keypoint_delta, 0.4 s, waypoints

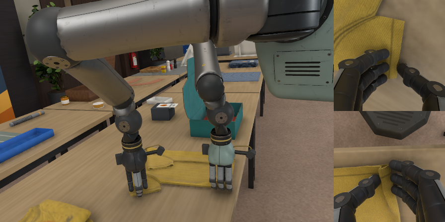R 131 462 678, 1 100 3, -34 3 -94, 13, tips 0 -22 145, 23 9 147, 0 9 147, -23 8 147. L -135 460 690, -2 100 8, 20 8 -98, 11, tips 0 21 145, 23 -9 147, 0 -8 147, -23 -9 147. Base. Camera 480, -3 30 96, 100 9 0

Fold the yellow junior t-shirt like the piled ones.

R500504501497499493502499506t500500500i500492500m500492500r500492500 L499506500498500514502501495t500494500i500509499m500508500r500509499 B500500500
